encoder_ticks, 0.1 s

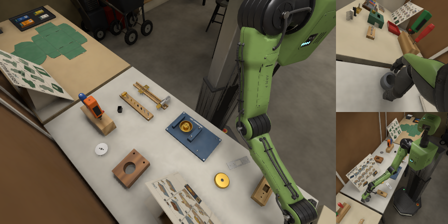R joints 24 1 59 -47 1, 619 -164 23, 0 0 -100, 100 -2 0, 68, tips 15 5 124, 23 88 126, 6 88 125, -10 40 66. Torso joints 884. Base. Camera 404 -555 806, -51 19 -84, 34 94 1
2322,2057,2724,1518,2063,68,15,5,124,23,88,126,6,88,125,-10,40,66,884,0,0,2048

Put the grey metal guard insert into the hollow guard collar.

2322,2057,2724,1518,2063,60,15,10,124,24,86,126,6,83,125,-10,39,65,884,0,0,2048
